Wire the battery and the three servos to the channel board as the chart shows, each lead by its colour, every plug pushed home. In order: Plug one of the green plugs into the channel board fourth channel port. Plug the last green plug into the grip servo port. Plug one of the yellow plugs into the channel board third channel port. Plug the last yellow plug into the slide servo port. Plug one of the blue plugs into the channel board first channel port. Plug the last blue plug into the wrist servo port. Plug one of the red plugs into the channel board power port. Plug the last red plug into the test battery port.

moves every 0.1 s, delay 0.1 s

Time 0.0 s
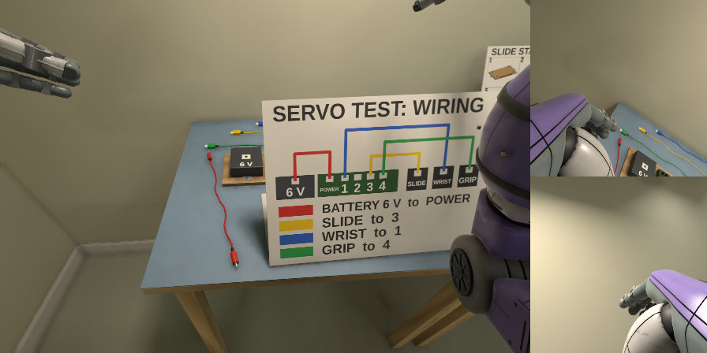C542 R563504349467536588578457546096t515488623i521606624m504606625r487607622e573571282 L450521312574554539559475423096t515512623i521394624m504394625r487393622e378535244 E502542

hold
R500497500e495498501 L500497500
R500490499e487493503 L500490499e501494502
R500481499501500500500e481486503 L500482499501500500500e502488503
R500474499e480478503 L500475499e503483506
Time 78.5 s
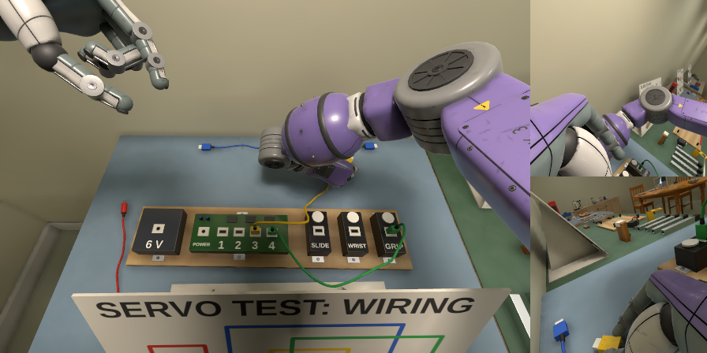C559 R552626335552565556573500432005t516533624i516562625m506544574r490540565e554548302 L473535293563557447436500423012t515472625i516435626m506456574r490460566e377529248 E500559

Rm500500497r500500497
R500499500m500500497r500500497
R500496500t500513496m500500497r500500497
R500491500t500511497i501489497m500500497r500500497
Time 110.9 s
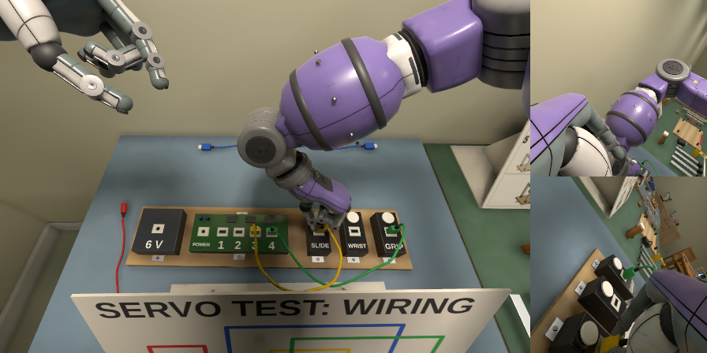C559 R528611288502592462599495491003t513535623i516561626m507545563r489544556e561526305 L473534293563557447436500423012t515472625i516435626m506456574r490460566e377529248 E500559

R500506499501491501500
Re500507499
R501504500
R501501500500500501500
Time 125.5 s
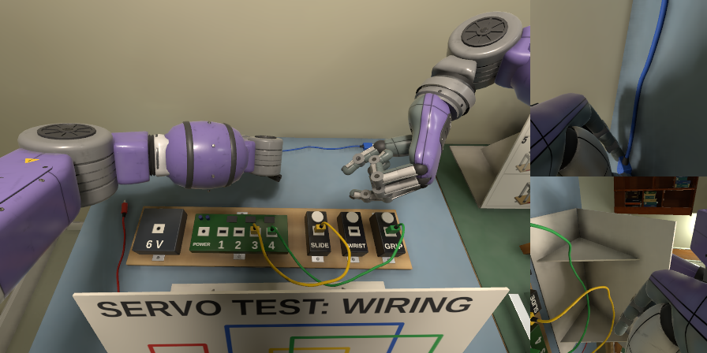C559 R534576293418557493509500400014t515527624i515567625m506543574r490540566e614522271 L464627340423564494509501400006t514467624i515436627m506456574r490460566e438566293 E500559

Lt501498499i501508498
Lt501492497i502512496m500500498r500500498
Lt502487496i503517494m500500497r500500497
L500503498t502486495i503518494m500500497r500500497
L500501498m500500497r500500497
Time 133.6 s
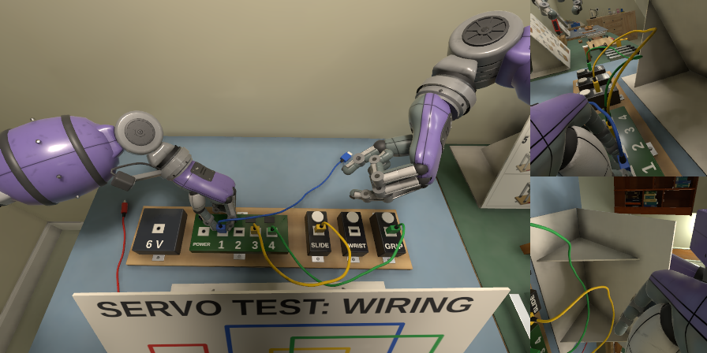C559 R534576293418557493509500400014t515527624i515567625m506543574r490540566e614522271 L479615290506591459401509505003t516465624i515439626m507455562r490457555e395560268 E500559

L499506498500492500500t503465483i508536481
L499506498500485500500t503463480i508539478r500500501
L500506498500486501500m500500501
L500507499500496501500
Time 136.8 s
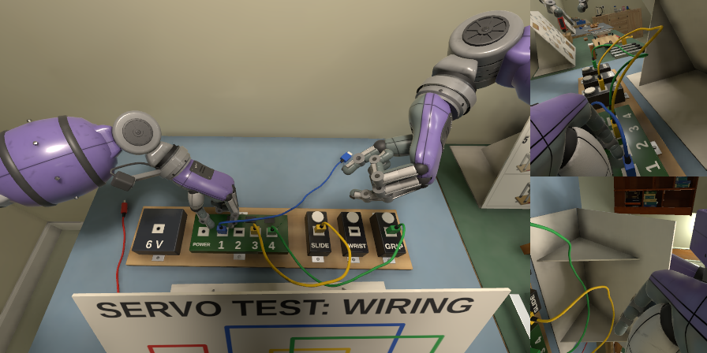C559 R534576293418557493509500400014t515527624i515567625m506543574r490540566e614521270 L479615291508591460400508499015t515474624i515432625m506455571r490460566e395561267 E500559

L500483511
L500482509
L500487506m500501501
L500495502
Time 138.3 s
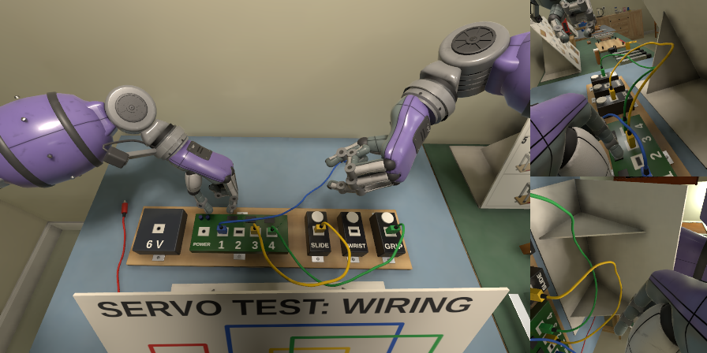C559 R527579299418557508490500401014t515527624i515567625m506543574r490540566e614523272 L479608296508591460400508499014t515474624i515433625m507457574r490460566e396557271 E500559

R478511526498524500500
R479513529497527501500e497506504
R482514531497529501500e497504504
R486515533496531500500
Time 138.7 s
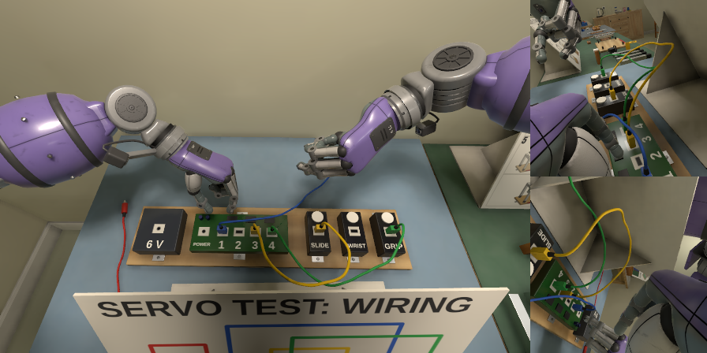C559 R519584309424558529463497407014t515527624i515567625m506543574r490540566e612526274 L479608296508591460400508499014t515474624i515433625m507457574r490460566e396557271 E500559

R490517534495533500500
R495518535494534500500
R501519533494534500500
R507520531494535500500
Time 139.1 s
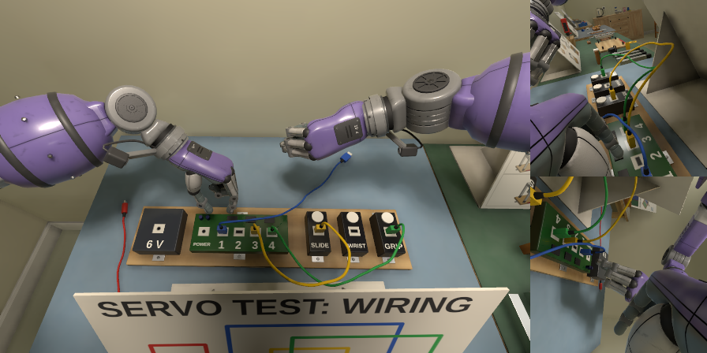C559 R515591326446561558422491438014t515527624i515567625m506543574r490540566e611529276 L479608296508591460400508499014t515474624i515433625m507457574r490460566e396557271 E500559

R513521528494535499500
R518523524493536499500
R522523520494535499500
R525522515495533498500e497509503
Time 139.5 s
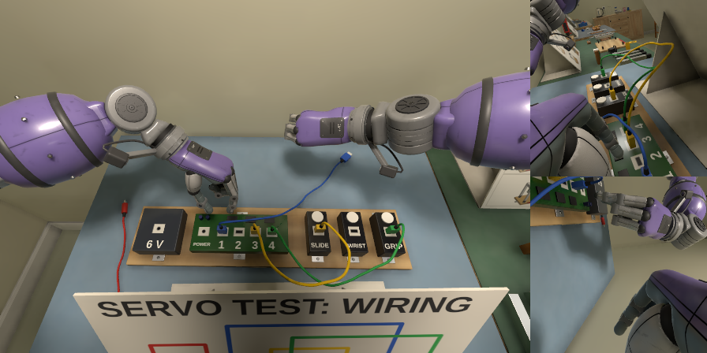C559 R521601339481568570402488485014t515527624i515567625m506543574r490540566e609533277 L479608296508591460400508499014t515474624i515433625m507457574r490460566e396557271 E500559

R528521511495532497500e495507505
R529519506496530497500e496507504
R529518501497528497500e497508502
R529516498498526497500e497508502
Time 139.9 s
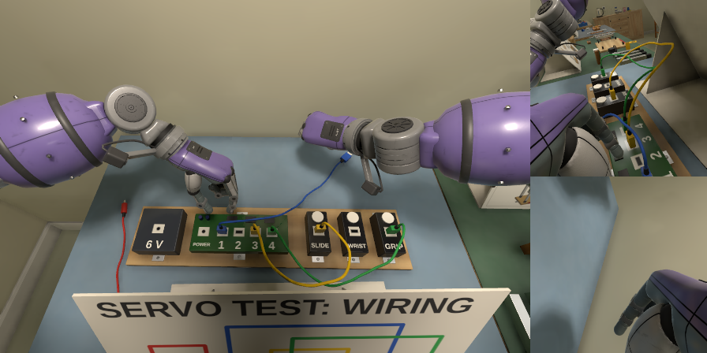C559 R533609343515574566405491531014t515527624i515567625m506543574r490540566e608536278 L479607296508591460400508499014t515474624i515433625m507457574r490460566e396557270 E500559

R527512497498523496500
R523511494498520496500
R520508494499516496500
R517507494500514497500e497504502
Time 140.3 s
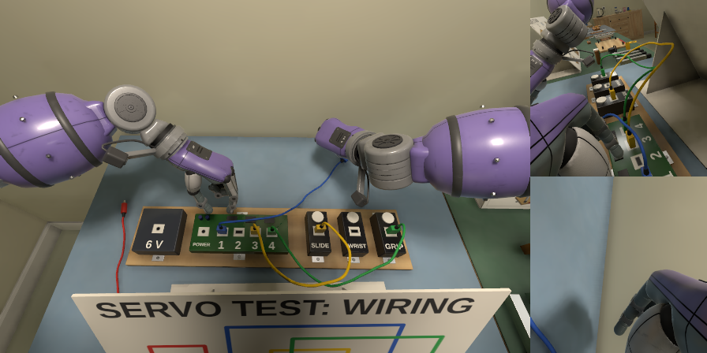C559 R545615342538574555420497560014t515527624i515567625m506543574r490540566e606539279 L479607296508591460400508499014t515474624i515433625m507457574r490460566e396557270 E500559

R513504495500510498500
R509502497500507498500
R505502498
hold
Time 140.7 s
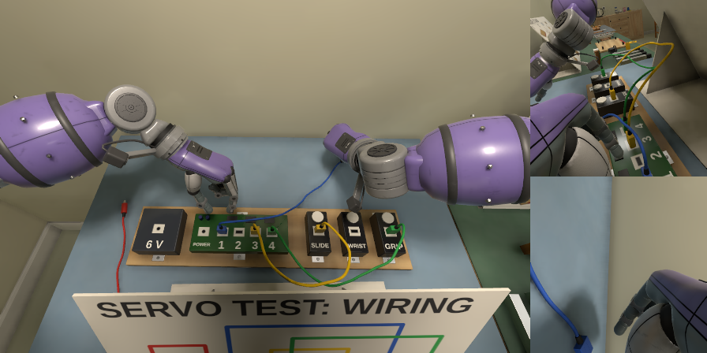C559 R552617339549573548431500572014t515527624i515567625m506543574r490540566e606541279 L479607296508591460400508499014t515474624i515433625m507457574r490460566e396557270 E500559

hold
R501507500
R501513500500500499500
R501516499
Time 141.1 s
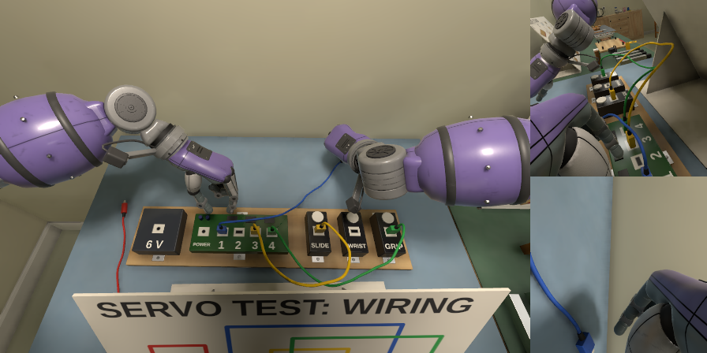C559 R552618339550573547431500573014t515527624i515567625m506543574r490540566e606541279 L479607296508591460400508499014t515474624i515433625m507457574r490460566e396557271 E500559

R500514500
R500512500
R500509500
R500507500
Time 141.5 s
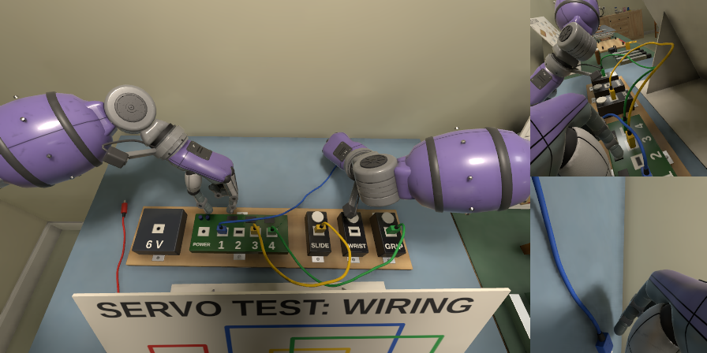C559 R552624339551572547431500573014t515527624i515567625m506543574r490540566e604545280 L479607296508591460400508499014t515474624i515433625m507457574r490460566e396557270 E500559

R500504500
R499502500
R500501500
hold
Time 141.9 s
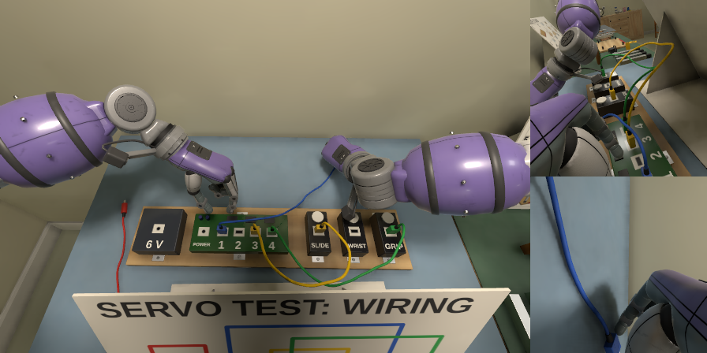C559 R552626339550572547431500573014t515527624i515567625m506543574r490540566e603546280 L479607296508591460400508499014t515474624i515433625m507457574r490460566e396557270 E500559

hold
R500501500t500499500
R500502500
hold
Rt501499500
hold
hold
Rt501504500i500496500
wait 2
Rt501504500i501495500
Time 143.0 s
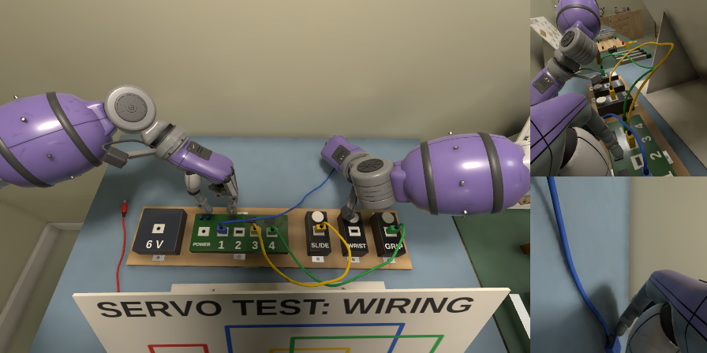C559 R552626339550572547431500573012t514527624i515566625m506543574r490540566e603547280 L479607296508591460400508499014t515474624i515433625m507457574r490460566e396557271 E500559

Rt501504500i501495500
Ri501494500
Rt500504500i501493499
Rt500502500i501492499
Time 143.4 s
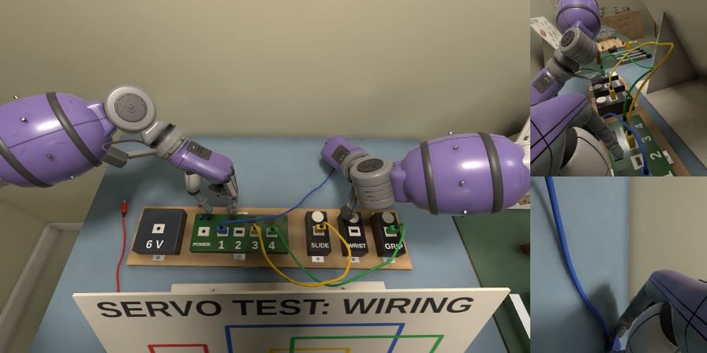C559 R552626339550572548431500573007t515532624i515564626m506543574r490540566e603547280 L479607296508591460400508499014t515474624i515433625m507457574r490460566e396557271 E500559

Rt500503499i501493498
Rt501509497i502489496m500500498r500501498
Rt502514495i503484494m500500497r500500497
Rt502514495m500500497r500500497
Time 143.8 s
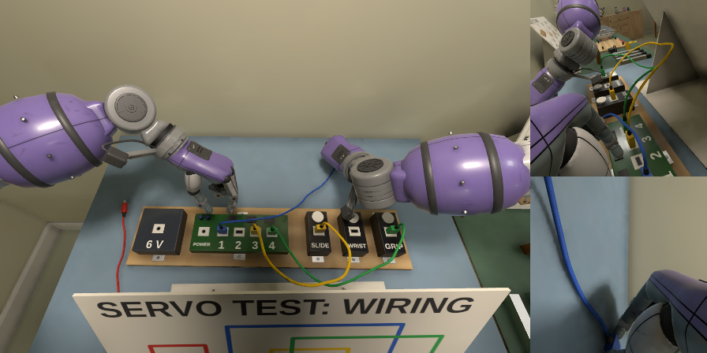C559 R552626339550572548431500573005t515532624i515561626m506543574r490540566e603547280 L479607296508591460400508499014t515474624i515433625m507457574r490460566e396557271 E500559

R501501499m500500497r500500497
R501498499t501513496m500500497r500500497e500496502
R501494499m500500497r500500497e501494501
R500490500t501511497i502487496m500500497r500500497e502493500
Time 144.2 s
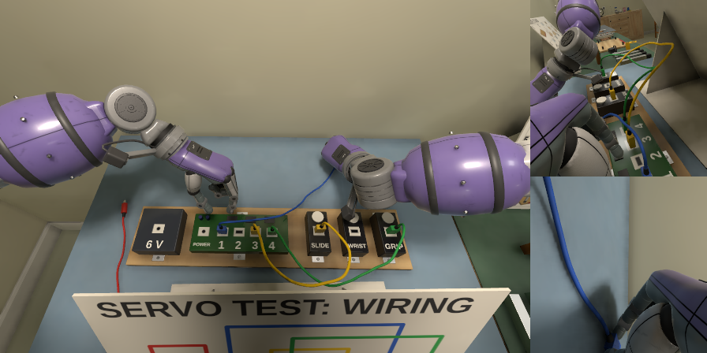C559 R552626339550572547431500573004t515533624i516561626m506544570r490540562e603546280 L479607296508591460400508499014t515474624i515433625m507457574r490460566e396557271 E500559

R500488500t501507499i501492498m500500497r500501497e503493499
R500487500t501506499i501493498m500500497e503493499
R500486500m500501498r500501499e503492499
R500488500r500501500
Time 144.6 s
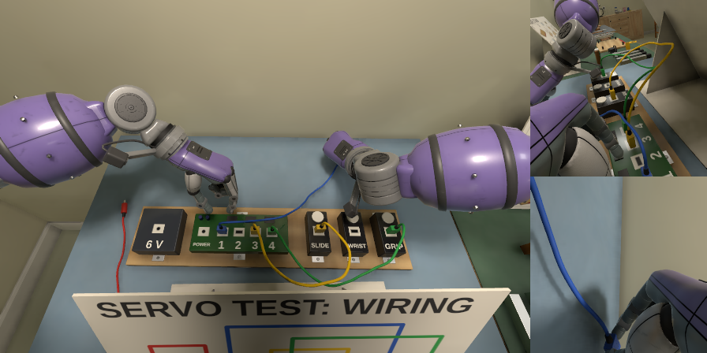C559 R552621339550572547431500573005t515532624i516561626m507544566r490541558e605543280 L479607296508591460400508499014t515474624i515433625m507457574r490460566e396557270 E500559

R500492500t501507498i500493498
hold
hold
hold
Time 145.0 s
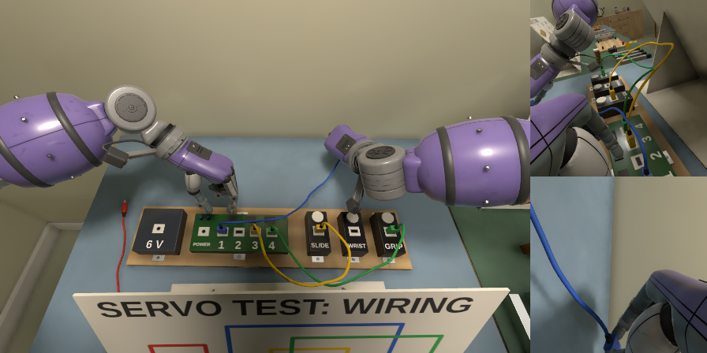C559 R552618339550572547431500573005t515532624i515561626m507545565r490542558e606541279 L479607296508591460400508499014t515474624i515433625m507457574r490460566e396557271 E500559

R500486499498499501500
R500471498495498502500
R501463496491496504500
R501463493486495506500e514466487
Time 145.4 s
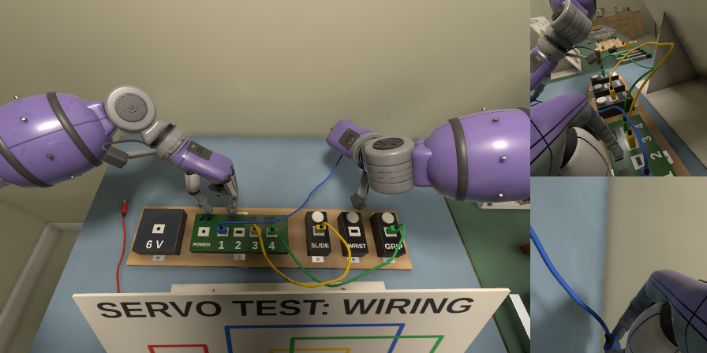C559 R552612338549574546430502572005t515532624i515561626m507545565r490542558e608537278 L479607296508591460400508499014t515474624i515433625m507457574r490460566e396557270 E500559

R500464490484494507500t501508498e514463485
R499466488483493508500t501509497i502491497r499501499
R499467485482493508500t501511497i502490497m500500499
R498470482482493508500t501512496i502488496r500501499
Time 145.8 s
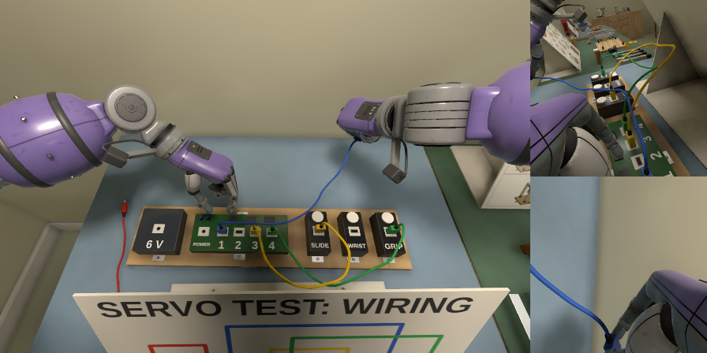C559 R552598334538587533424509564005t515533624i515561626m507545565r490542558e614523272 L478607296508591460400508499014t515474624i515433625m507457574r490460566e396557270 E500559

R498474481483493507500t501513496i501487496m500500498r500500499
R498477480483493508500t502514495i502486495
R498480479482493508500
R499483477482493508500
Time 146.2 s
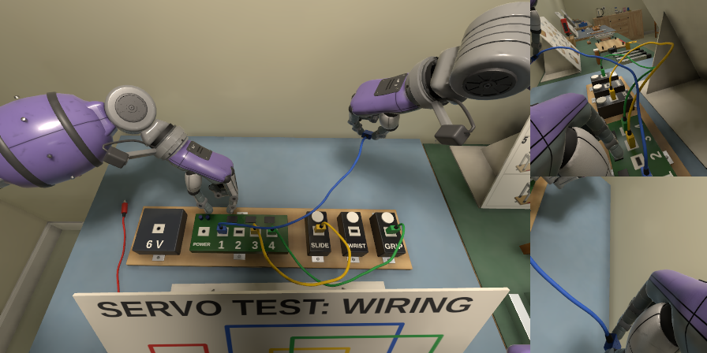C559 R551587325525596514416515553005t515533624i515561626m507545563r490543556e617515265 L479608296508591460400508499014t515474624i515433625m507457574r490460566e396557271 E500559

R498486476482493507500t501514496
R498490475482493507500
R497494476482492507500
R498498476482493508500e500501501
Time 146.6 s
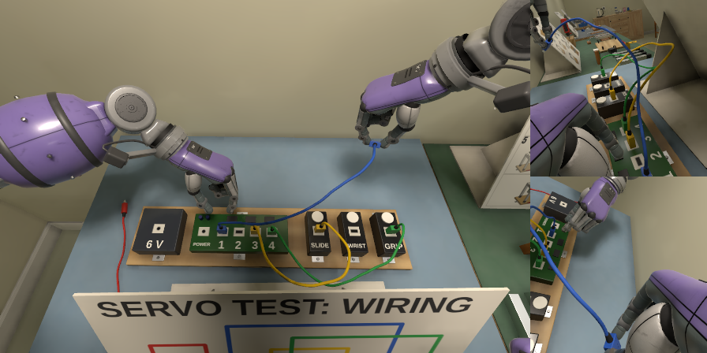C559 R549580315514599491410517540005t515533624i516561625m507545563r490543556e618515262 L479608296508591460400508499014t515474624i515433625m507457574r490460566e396557271 E500559

R498501477483493508500
R498505477482493507500
R497509479482493507500t501512496i501488496
R497513480483493507500t501511497i501490497
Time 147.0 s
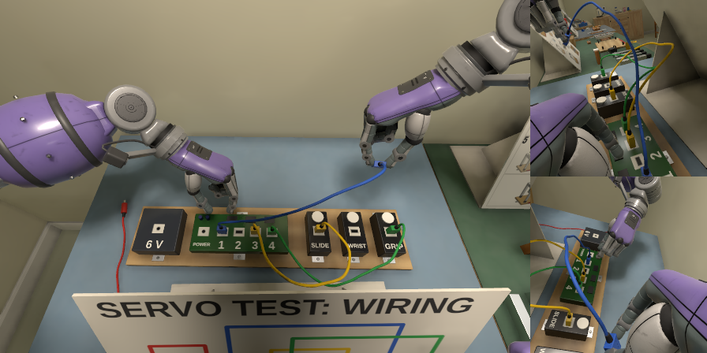C559 R548580304506595468404514526005t515533624i516561625m507545563r490543556e618516263 L479607296508591460400508499014t515474624i515433625m507457574r490460566e396557271 E500559

R498518481483493508500t501506498i501494498
R498522483483493508500m500500501
R498526486483493507500m500500502r500500501
R499529488484493507500t501508498i501492498
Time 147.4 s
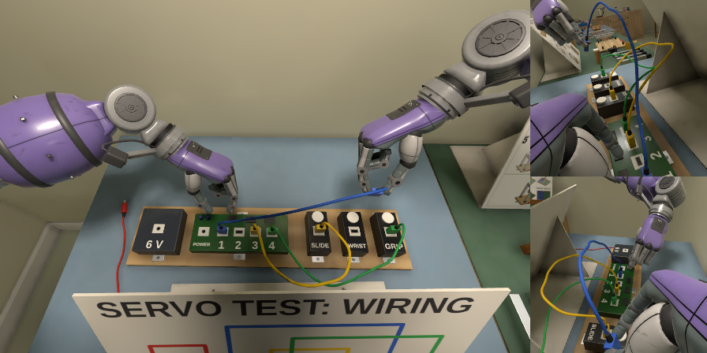C559 R546587295500584446401508513005t516533624i515561625m507545563r490543556e616522268 L478607296507591460400508499014t515474624i515433625m507457574r490460566e396557271 E500559

R499533491485494506500t501510498i501490498m500501500
R499535493488495505500t501511497i502489497r500500499
R499532496493497503500t501512496i502487496m500500499
R500527498t501513496i502486495
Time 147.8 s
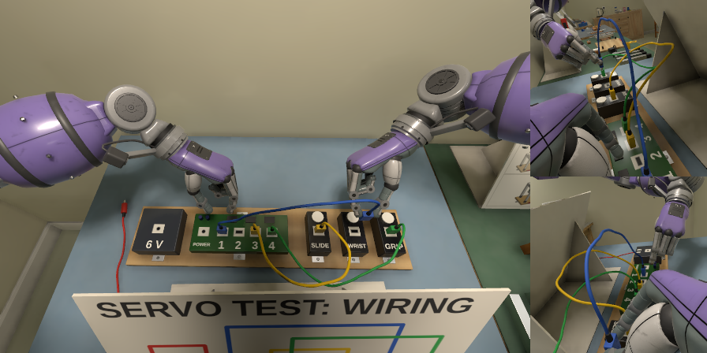C559 R546599290499571429400501503005t516533624i515561626m507545564r490543557e610531276 L479607296507591460400508499014t515474624i515433625m507457574r490460566e396557270 E500559

R500516499t501514495i502485495
Rt501512496i502488496
Rt500507498i501492498
R500500500t500506498i501494498
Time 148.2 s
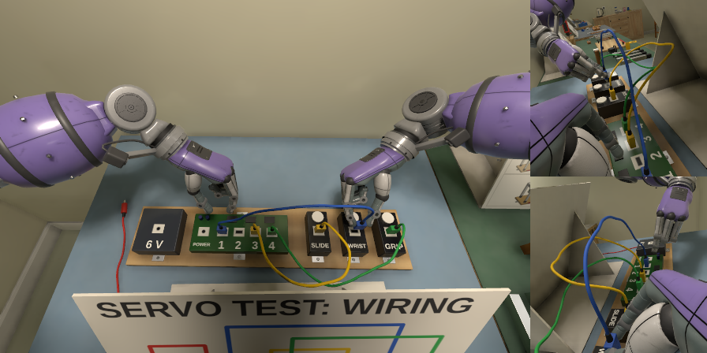C559 R546607289498569428400500502005t516533624i515561626m507545563r490543556e608536278 L479607296508591460400508499014t515474624i515433625m507457574r490460566e396557270 E500559

R500501500m500500501r500500501
R501504500499500501500
R502507500498501502500m500500502
R501507500
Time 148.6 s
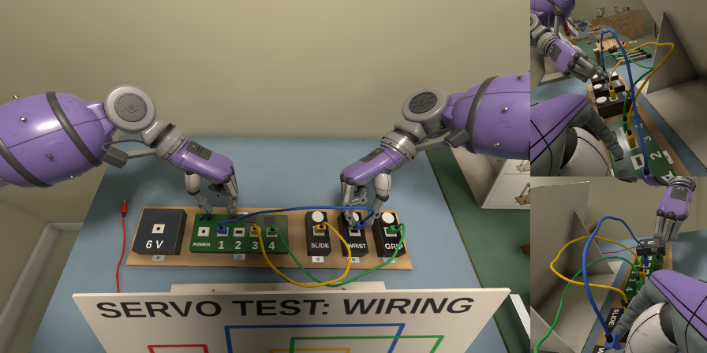C559 R546607289498569428400499502005t515533624i515561626m507545564r490543557e608536278 L479607296508591460400508499014t515474624i515433625m507457574r490460566e396557270 E500559

R500505500
R500504500e500508498
R500504500e501509496
R501504500
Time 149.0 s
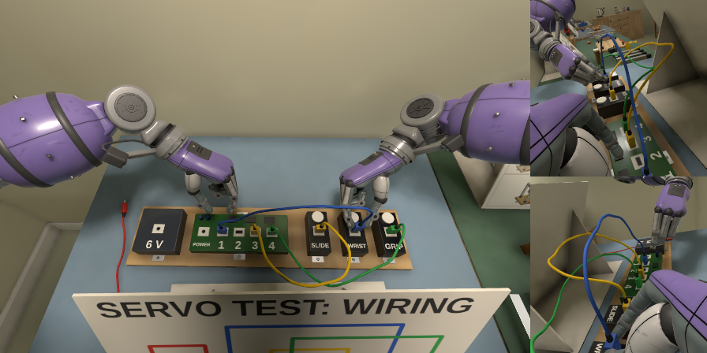C559 R546610289497568427400498503005t515533624i515562626m507545565r490543557e608539278 L479607296508591460400508499014t515474624i515433625m507457574r490460566e396557270 E500559

R500504500501500500500
R500502499508500500500i501492498r500499501
R500500497515500499500t500508498i501491498m500500499
R501499496518501499500t500510497i502489497r500500499
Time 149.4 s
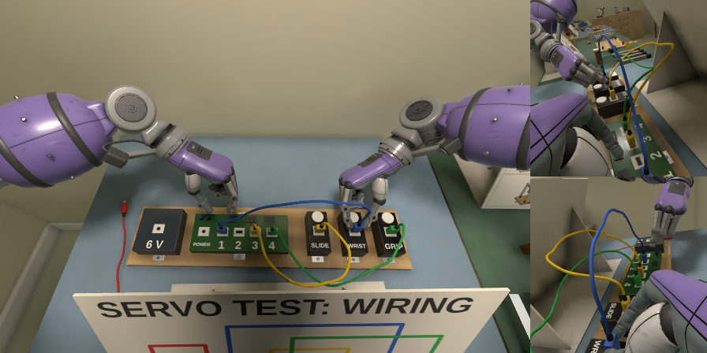C559 R546611290497571429400498503005t516533624i516562626m507545565r490543557e609540276 L479608296508591460400508499014t515474624i515433625m507457574r490460566e396557270 E500559

R501499496518501500500t500511497i502488496m500500498
R501499497519500500500t500512497i502486496
R500500498518500499500t500514496i502485495
R500500498512500500500
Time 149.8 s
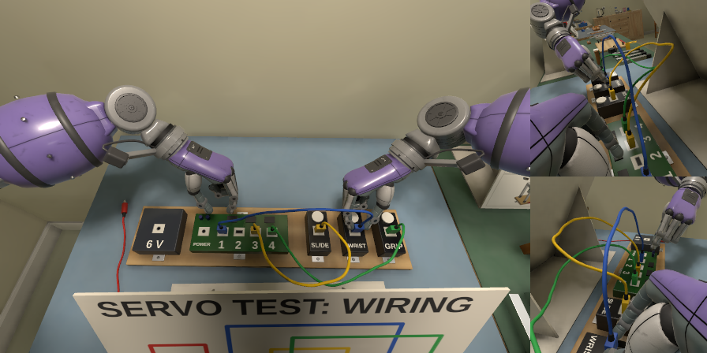C559 R546611289497586450400498503005t516533624i516561626m507545563r490543556e615536268 L479608296508591460400508499014t515474624i515433625m507457574r490460566e396557271 E500559

R500500499505500500500i502486495
hold
hold
hold
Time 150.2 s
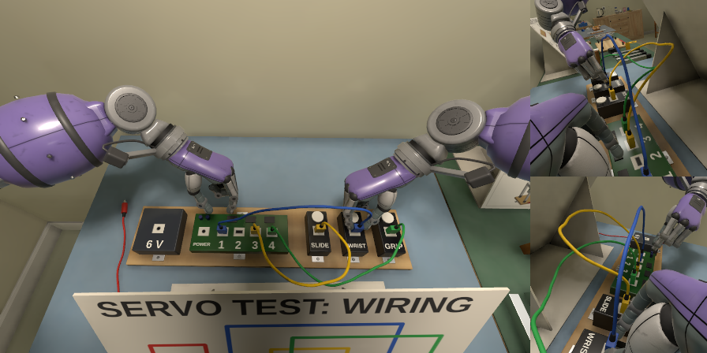C559 R546611289497591459400498503005t516533624i516561625m507545563r490543556e617535265 L479607296508591460400508499014t515474624i515433625m507457574r490460566e396557271 E500559

hold
Rt502524491i504477491m500500501e500497501
R501504500500500501500t504535482i507465482
R501506500500501502500t504537480i506463479
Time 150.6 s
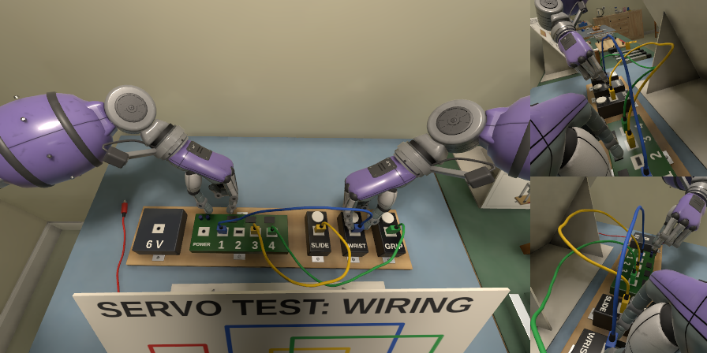C559 R546611289497591460400498503004t516534624i518561626m507545563r490543556e617534265 L479607296508591460400508499014t515474624i515433625m507457574r490460566e396557271 E500559

R502506499500507502500t504537481m500500499
R503507498500511501500i507462479
R502506498500503500500
R499507499501491500500
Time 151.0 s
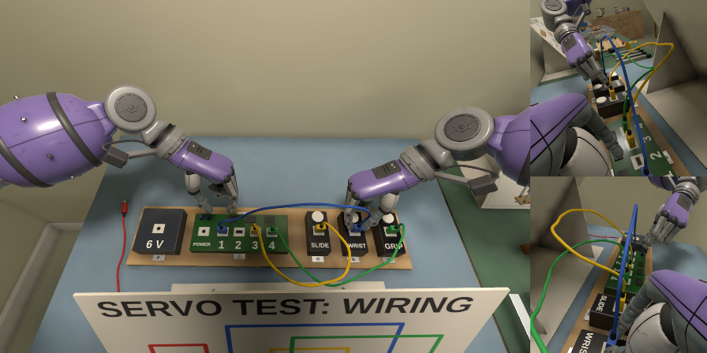C559 R547612289491591460401496512003t516535623i516561626m507545563r490543556e619535262 L479607296508591460400508499014t515474624i515433625m507457574r490460566e396557271 E500559

R497507500500485500500
R497507499500485500500
R500505499500496500500
R502504499500509500500e505497492
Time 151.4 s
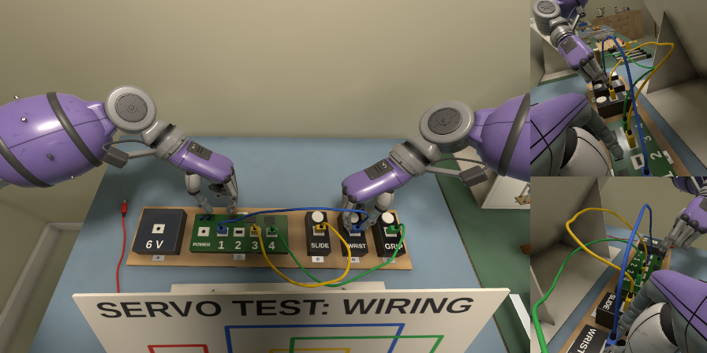C559 R546613289498591459400495494003t517535624i516560625m507545563r490543556e616536267 L479607296508591460400508499014t515474624i515433625m507457574r490460566e396557270 E500559

R503504498500515500500
R503505498500514500500
R501505499500503499500
R499506500500493499500
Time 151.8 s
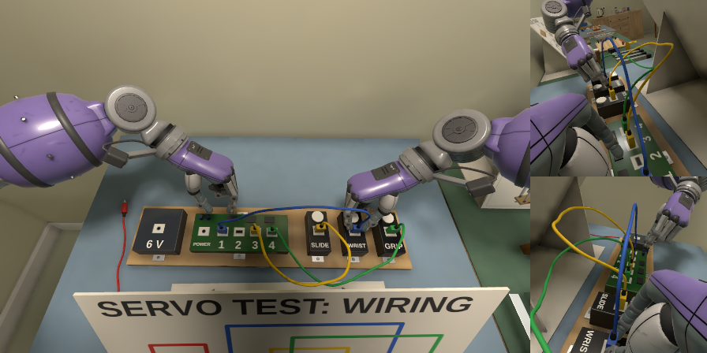C559 R547613289491591460401495511003t516535623i516561626m507545563r490543556e619535263 L479607296508591460400508499014t515474624i515433625m507457574r490460566e396557271 E500559

R499506500500492500500
R500506499
R500504499500499499500
R500501499
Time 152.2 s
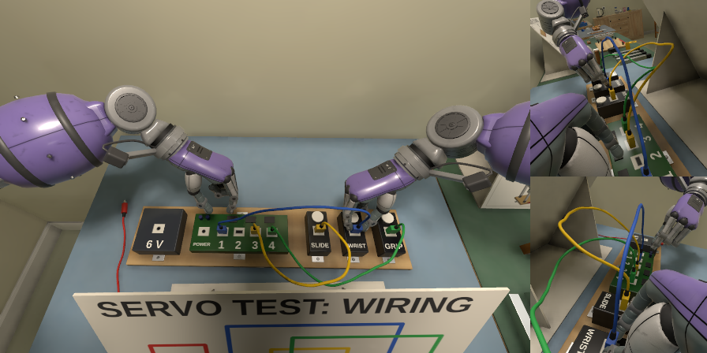C559 R546613289494591459400495503003t517535623i516561625m507545563r490543556e617536265 L479607296508591460400508499014t515474624i515433625m507457574r490460566e396557271 E500559

hold
R500502500500500499500t502536481
hold
hold
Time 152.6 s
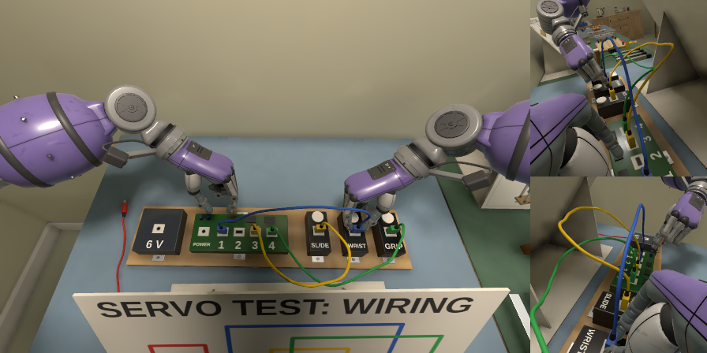C559 R546613289496591459400497503003t517535624i516561625m507545563r490543556e617535265 L479607296508591460400508499014t515474624i515433625m507457574r490460566e396557271 E500559

Rt501528487i505470486
Rt500510497i502489497
Rt500499500i499500500
Rt500499500i499501500
Rt500499500i499502500
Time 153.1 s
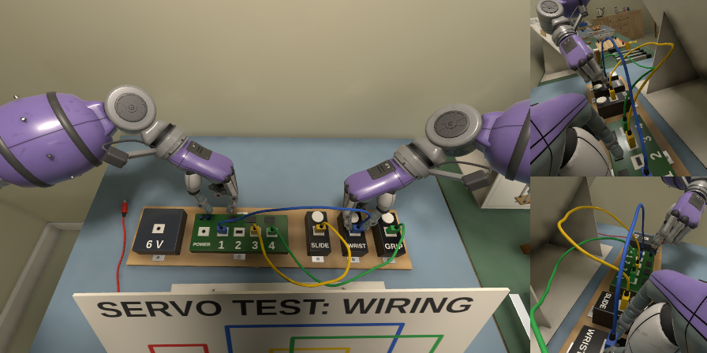C559 R546613289496591459400497503005t517533624i516562626m507545563r490543556e617535265 L479607296508591460400508499014t515474624i515433625m507457574r490460566e396557271 E500559

Rt500498500i500502500
Rt500495500i500504499m500500502r500499501
Rt499495500i500504499r500499505
Ri500502499m500499507r501498506
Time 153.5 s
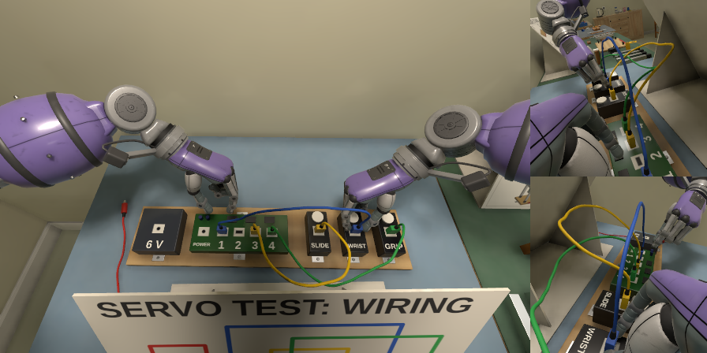C559 R546613289496591459400497503009t517530624i515565626m507545563r490542556e617535265 L479607296508591460400508499014t515474624i515433625m507457574r490460566e396557271 E500559

Rt499499500i500501500m499500506r500498506
R500499500m499500506r500499505
R500496503m500500502
R500493506m500500502
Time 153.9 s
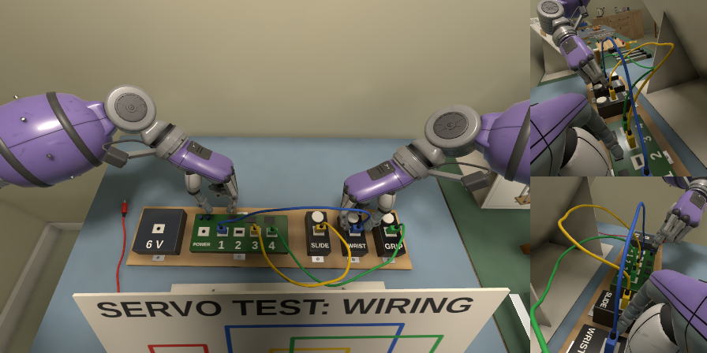C559 R546613289496591459400497503014t516527624i515568625m506544570r490540564e617535265 L479607296508591460400508499014t515474624i515433625m507457574r490460566e396557270 E500559

R500489509m500500502r500500501
R500486511
R500482511m500500502
R500482509
